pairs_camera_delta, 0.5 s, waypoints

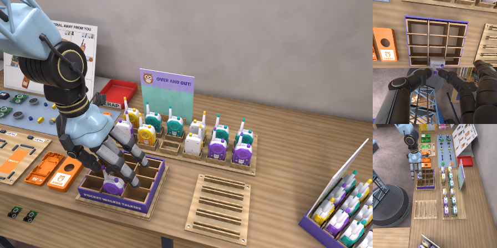R -207 103 632, 9 76 64, 97 9 -24, 14, tips 0 -19 175, 30 100 174, 0 18 178, -30 100 173. Camera 650, 3 -74 -67

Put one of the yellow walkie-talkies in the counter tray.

position x=+5 y=-27 z=-8 grip=+4 thumb thumb_x=+0 thumb_y=-3 thumb_z=+0 index index_x=+0 index_y=+23 index_z=-16 middle middle_x=+0 middle_y=+2 middle_z=+0 ring ring_x=+0 ring_y=+24 ring_z=-16
